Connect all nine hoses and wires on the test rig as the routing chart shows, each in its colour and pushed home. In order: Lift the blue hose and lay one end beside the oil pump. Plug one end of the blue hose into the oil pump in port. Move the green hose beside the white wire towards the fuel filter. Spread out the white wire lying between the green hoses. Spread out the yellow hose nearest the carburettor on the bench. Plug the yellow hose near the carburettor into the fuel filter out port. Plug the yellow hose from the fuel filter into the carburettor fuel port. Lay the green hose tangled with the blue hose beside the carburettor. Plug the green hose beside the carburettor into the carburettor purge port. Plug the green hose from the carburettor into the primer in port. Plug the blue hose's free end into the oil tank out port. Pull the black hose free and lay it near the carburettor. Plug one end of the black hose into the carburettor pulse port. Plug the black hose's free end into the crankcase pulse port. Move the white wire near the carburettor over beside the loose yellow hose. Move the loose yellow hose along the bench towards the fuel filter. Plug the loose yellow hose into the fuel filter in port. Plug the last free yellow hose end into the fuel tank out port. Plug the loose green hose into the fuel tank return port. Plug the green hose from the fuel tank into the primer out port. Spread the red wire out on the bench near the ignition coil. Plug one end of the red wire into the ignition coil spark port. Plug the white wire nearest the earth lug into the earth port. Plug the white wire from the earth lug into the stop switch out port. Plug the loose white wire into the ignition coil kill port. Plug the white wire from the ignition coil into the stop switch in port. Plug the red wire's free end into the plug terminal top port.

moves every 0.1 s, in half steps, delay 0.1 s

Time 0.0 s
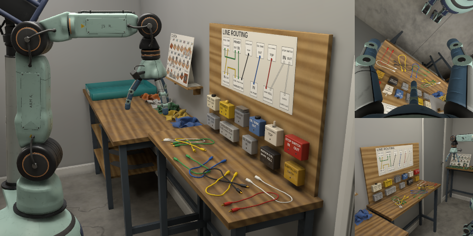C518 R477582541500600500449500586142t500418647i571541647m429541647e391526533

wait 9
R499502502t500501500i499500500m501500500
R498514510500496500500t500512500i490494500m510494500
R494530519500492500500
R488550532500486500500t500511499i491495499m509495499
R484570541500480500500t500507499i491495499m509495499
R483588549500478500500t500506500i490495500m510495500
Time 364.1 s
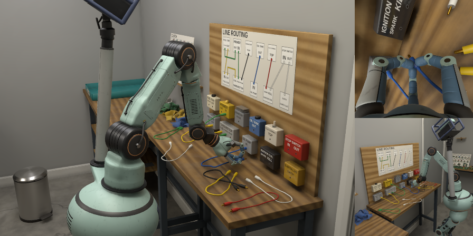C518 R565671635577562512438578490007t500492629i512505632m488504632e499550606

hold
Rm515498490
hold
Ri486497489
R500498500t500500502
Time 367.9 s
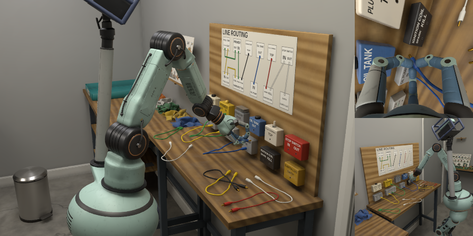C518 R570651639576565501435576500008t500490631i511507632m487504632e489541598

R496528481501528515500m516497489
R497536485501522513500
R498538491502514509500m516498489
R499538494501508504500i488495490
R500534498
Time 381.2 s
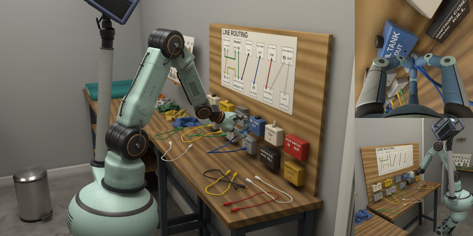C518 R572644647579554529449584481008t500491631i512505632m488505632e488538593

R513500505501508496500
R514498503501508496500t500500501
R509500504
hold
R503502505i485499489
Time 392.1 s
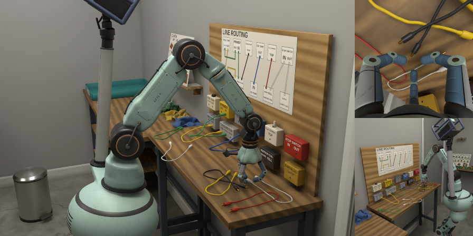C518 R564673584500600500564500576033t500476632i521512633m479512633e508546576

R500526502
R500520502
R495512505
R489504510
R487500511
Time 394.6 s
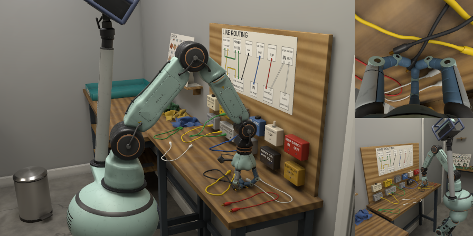C518 R560681588500600500564500577009t500485631i508508629m492508629e510548579

R500500500
R501488504500498500500
R500474508
R499462512500496500500
R500458516500496500500
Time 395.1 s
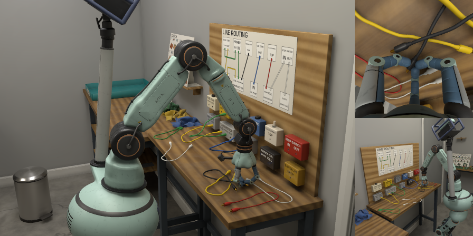C518 R560679589500600500564500577009t500484631i508508630m492508629e508547579

R500456527500494500500
R499456539500490500500
R501454548500488500500
R500452551500486500500
R498448551500486500500
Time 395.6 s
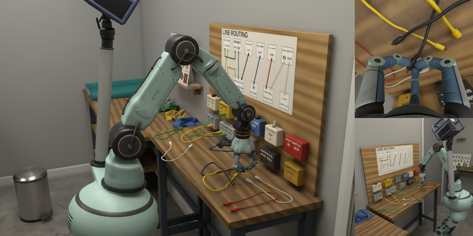C518 R560666597501600500558500582009t500484632i508508630m492508629e501542581

R497444547499486498500
R497440540499486498500
R498438534497486495500
R497436530497484495500
R497434528497486493500
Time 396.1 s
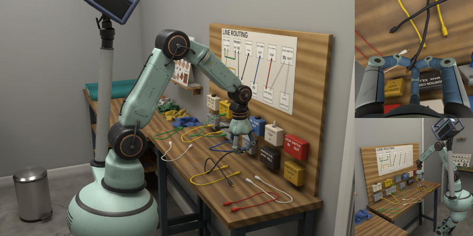C518 R559651609504600498546500589009t500484632i508508630m492508629e492538582

R496434524497486493500
R497432522496486491500
R495432521496488491500
R491432520496488491500
R492432517496486489500
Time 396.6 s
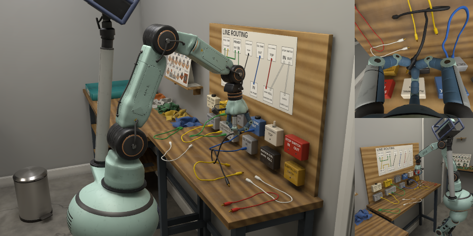C518 R559634615511599496535500594009t500484632i508508630m492508629e482533580

R492432515496488489500t500506496i498496497m501496498
R491430512496488489500t500507496i497495496m502495497
R491432510497490487500i496495496m503495497
R490430508495490485500
R488428505496490483500
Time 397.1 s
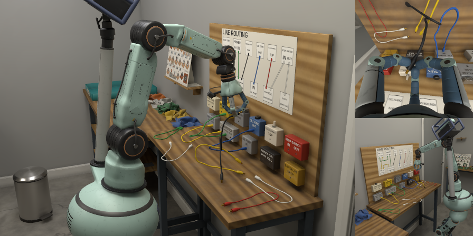C518 R557615619522597495524500597009t500484632i508508630m492508629e472529576

R485430503496490483500
R483430502496490483500
R484432500498490483500
R484434498498492483500i499494497
R486432499498492481500
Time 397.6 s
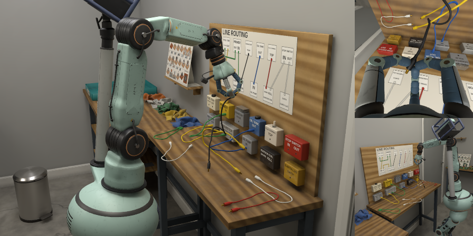C518 R553594620540591495514500599009t500484632i506508629m493508629e461527569

R487430501498490481500
R485428501498490481500
R485428501498492483500
R485432501498492483500
R487438501500492484500
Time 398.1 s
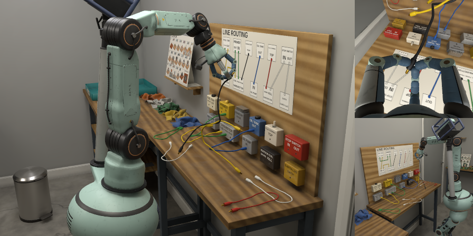C518 R549575620556583497505500600008t500484632i507508629m493508629e453526560

R491450502501494488500
R493466503500496492500
R498484501
R500494500
R500500500t500508495m502495498
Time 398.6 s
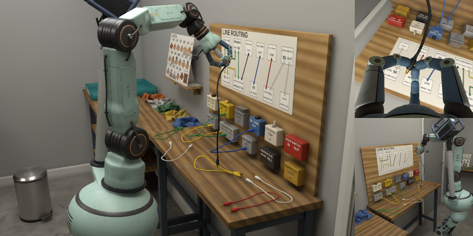C518 R547563621564577500500500600008t500484632i507508629m493508629e451526556

hold
hold
hold
hold
hold
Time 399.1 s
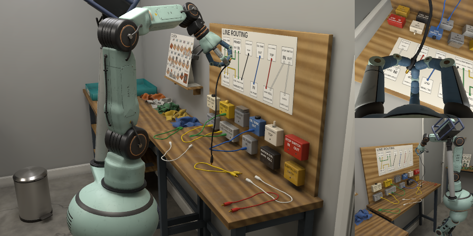C518 R547563621564577500500500600008t500484632i507508629m493508629e451526556

hold
Ri500493497
hold
hold
hold
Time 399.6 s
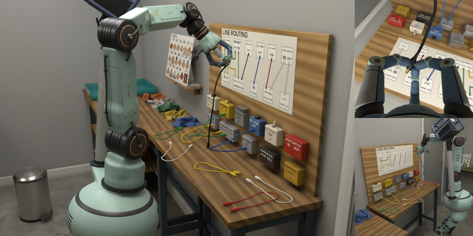C518 R547563621564577500500500600008t500484632i507508629m493508629e451526556

hold
hold
hold
hold
hold
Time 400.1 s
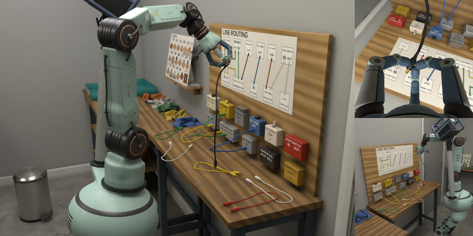C518 R547563621564577500500500600008t500484632i507508630m493508629e451526556

hold
hold
hold
hold
Rm501494497
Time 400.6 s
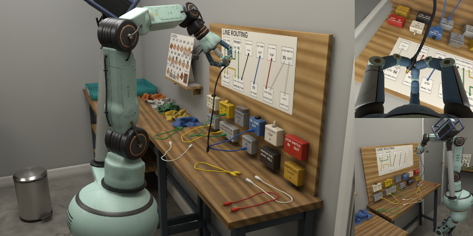C518 R547563621564577500500500600008t500484632i507508630m493508629e451526556

hold
hold
hold
hold
hold
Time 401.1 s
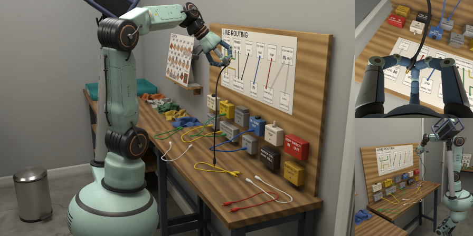C518 R547563621564577500500500600008t500484632i507508629m493508629e451526556

hold
hold
hold
Ri500492498
hold
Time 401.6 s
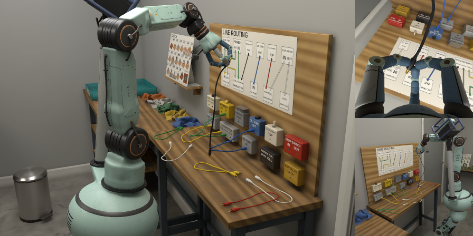C518 R547563621564577500500500600008t500484632i507508629m493508629e451526556

hold
hold
hold
hold
hold
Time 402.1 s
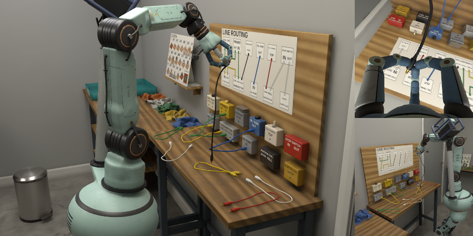C518 R547563621564577500500500600008t500484632i507507630m493508629e451526556

hold
hold
hold
hold
hold
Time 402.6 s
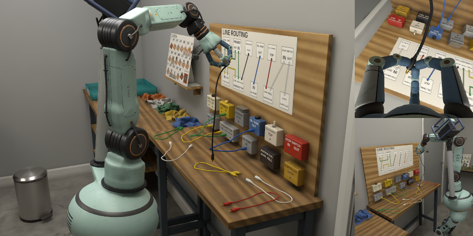C518 R547563621564577500500500600008t500484632i507507630m493508629e451526556

hold
hold
hold
hold
hold
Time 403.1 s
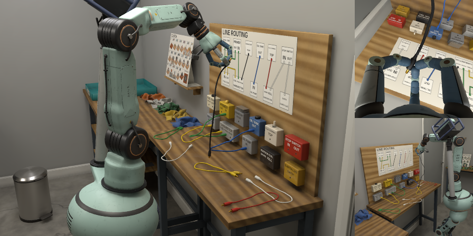C518 R547563621564577500500500600008t500484632i507507630m493508629e451526556

hold
hold
hold
Rt500508494m500494498
hold
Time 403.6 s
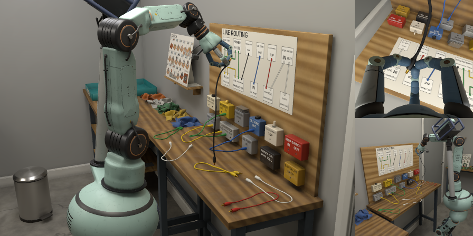C518 R547563621564577500500500600008t500484632i507507630m493508629e451526556

hold
hold
hold
hold
hold
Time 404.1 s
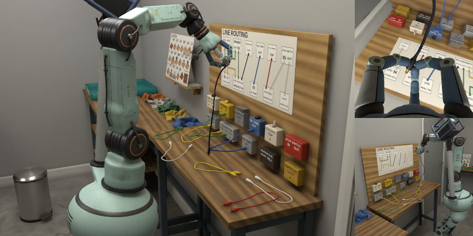C518 R547563621564577500500500600008t500484632i507507630m493507629e451526556

hold
hold
hold
hold
hold
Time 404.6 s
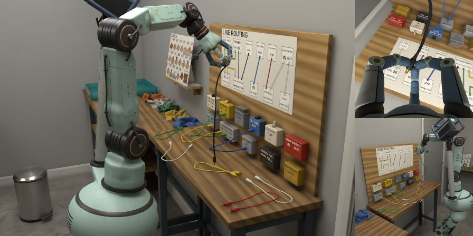C518 R547563621564577500500500600008t500484632i507507630m493507629e451526556

hold
hold
hold
hold
hold
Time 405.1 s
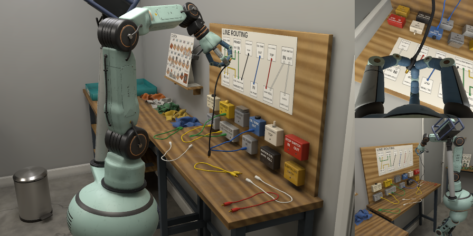C518 R547563621564577500500500600008t500484632i507507630m493507629e451526556

Ri501492497
hold
hold
hold
hold
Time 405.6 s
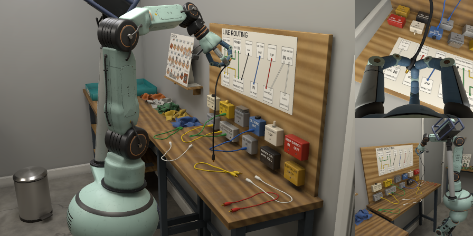C518 R547563621564577500500500600008t500484632i507507630m493507629e451526556

hold
hold
hold
hold
hold
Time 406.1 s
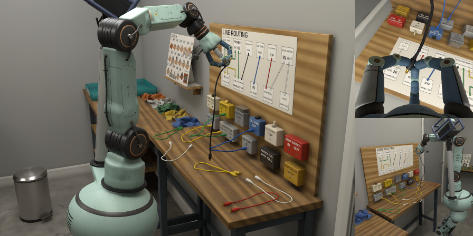C518 R547563621564577500500500600008t500484632i507507630m493507629e451526556

hold
hold
hold
hold
hold
